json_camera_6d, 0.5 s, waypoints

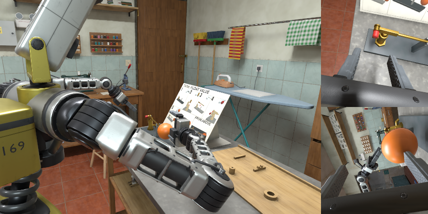R 51 79 969, -36 -25 90, -4 97 25, 104. L -158 6 1224, 64 63 44, 37 25 -89, 50. Base. Camera 472, 1 -97 -26
{"right": {"position": [0.051, 0.079, 0.969], "rotation": [0.931, -0.053, 0.360, -0.042, 0.967, 0.250], "gripper": 0.104}, "left": {"position": [-0.158, 0.006, 1.224], "rotation": [0.675, -0.734, 0.079, 0.373, 0.246, -0.895], "gripper": 0.050}, "base": [0.000, 0.000, 0.000]}

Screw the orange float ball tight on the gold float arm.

{"right": {"position": [0.059, 0.076, 0.946], "rotation": [0.932, -0.050, 0.359, -0.044, 0.968, 0.249], "gripper": 0.104}, "left": {"position": [-0.158, 0.006, 1.223], "rotation": [0.675, -0.734, 0.078, 0.371, 0.246, -0.895], "gripper": 0.050}, "base": [0.000, 0.000, 0.000]}
